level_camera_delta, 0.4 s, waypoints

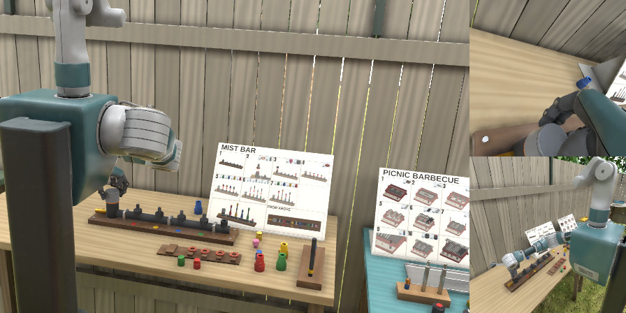R -398 644 1526, 1 100 1, 79 -1 61, 42, tips 11 17 124, 25 72 125, 7 76 126, -10 43 56, -22 42 51. Base. Camera 745, 2 30 95, 100 -5 0

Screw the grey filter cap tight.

R499501498500501500513t501492500i499512500m499508499r500498503l501498501 B500499500
